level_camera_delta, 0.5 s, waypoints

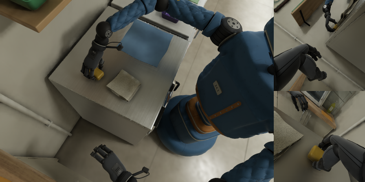R -138 747 414, -3 100 -4, -57 -5 -82, 45, tips 17 17 123, 26 78 125, 6 78 125, -15 78 121. L -77 784 24, -59 75 28, 46 60 -65, 52, tips 17 -12 124, 27 -81 124, 6 -81 124, -16 -81 121. Camera 1618, 9 92 39, 100 -9 0

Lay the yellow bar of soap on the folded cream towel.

R518455490500500500485t501518497i499489499m500494499r500498500 L500500500500500500499t500500500i500500500m500500500r500500500
